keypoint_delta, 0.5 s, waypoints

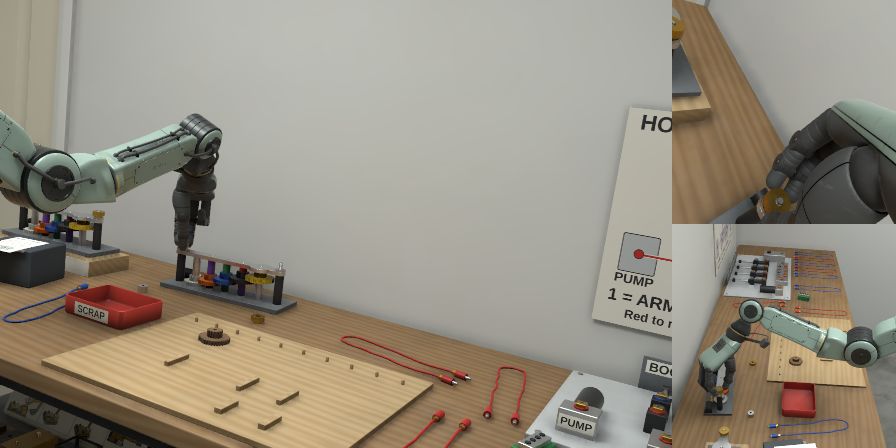R -286 336 1578, 0 100 0, -11 0 99, 19, tips 19 35 149, 31 74 150, 8 73 151, -14 49 79. Base. Camera 439, 2 17 99, 99 -12 0

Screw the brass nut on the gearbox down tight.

R499501501485500519513501477t504532490i497487495m499485493r500500495 B500500500
